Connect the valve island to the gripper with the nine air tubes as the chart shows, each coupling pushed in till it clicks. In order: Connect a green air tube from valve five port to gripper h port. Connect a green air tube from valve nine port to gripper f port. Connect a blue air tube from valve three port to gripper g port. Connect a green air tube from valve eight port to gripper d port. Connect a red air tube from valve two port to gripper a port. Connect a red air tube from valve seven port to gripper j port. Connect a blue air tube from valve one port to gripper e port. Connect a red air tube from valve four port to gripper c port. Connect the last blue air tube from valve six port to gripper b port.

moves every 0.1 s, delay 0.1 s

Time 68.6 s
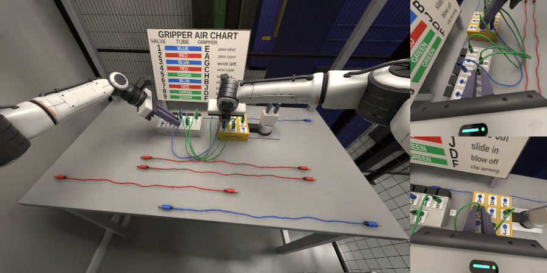C547 R520610380506582556600499491012e576533304 L469610375562576518527501404013e403550293

R500504498 L500502500
R500502498 L500500500
L500499500
R500501498
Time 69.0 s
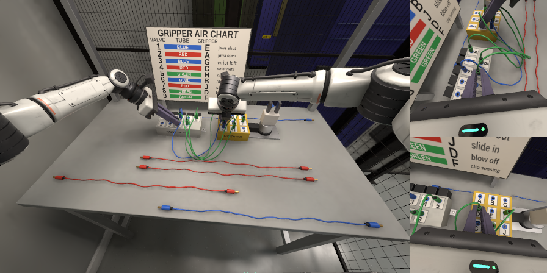C547 R520610379506584554600498492012e577532303 L469610374560578517526500404013e404548292

hold
hold
hold
R500501498499500500510 L500499500500500500510
R500501498499500500507 L500499500500500500507
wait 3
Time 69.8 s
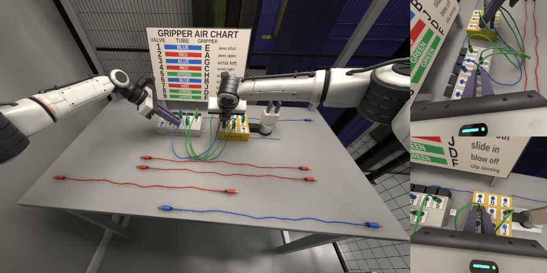C547 R520610379506584554600498492012e576532303 L469610373560578516526500404013e404548292

hold
R500500500 L499500499
R501494497 L495494498
R501485492499499499500 L491487497500500501500
